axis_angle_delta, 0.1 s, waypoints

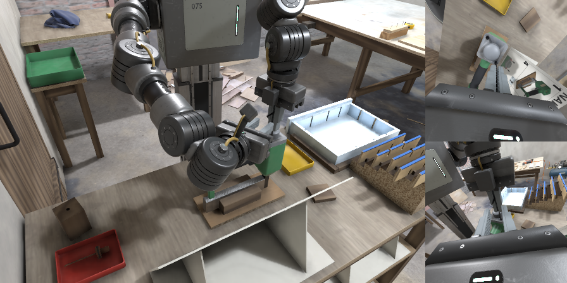R 609 -44 308, -61 78 -17, 79 62 0, 24. L 563 15 268, 0 0 -100, 91 42 0, 3. Base. Camera 1093 -322 687, -75 25 -61, 31 95 1

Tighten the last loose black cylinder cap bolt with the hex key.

right position: 0.0 0.0 -0.1; rotation: -0.59 0.15 -0.79 0.4
left position: 0.0 0.1 -0.1; rotation: 0.00 0.01 -1.00 18.0; gripper: 0.0
base: 0.0 0.0 0.0
